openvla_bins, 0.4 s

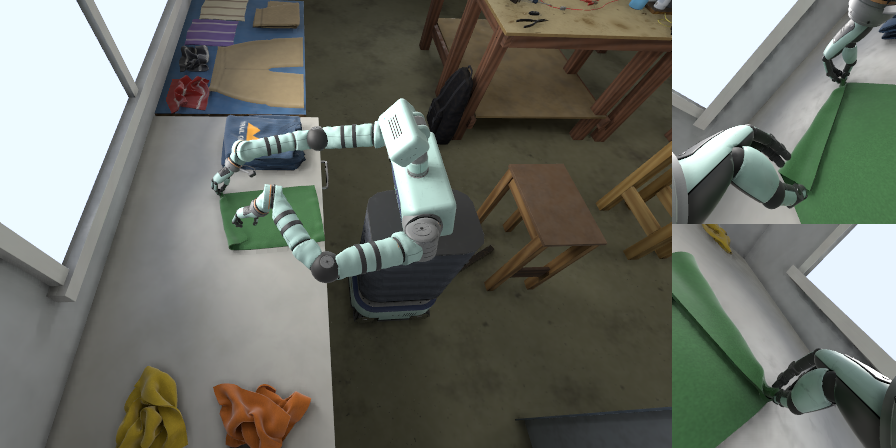R -464 -131 1360, -26 62 74, -79 31 -53, 0, tips 11 39 103, 19 48 104, 3 40 103. L -317 -3 1210, -11 53 84, 99 0 13, 34, tips 13 -16 105, 17 -62 105, 3 -62 105. Base. Camera 1932, 6 -53 -85

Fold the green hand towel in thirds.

128 128 128 128 128 128 0 128 128 128 128 128 128 128 128 128 119 136 126 128 126 126 108 128 128 128 128 128 128 128 128 128 128 128 128
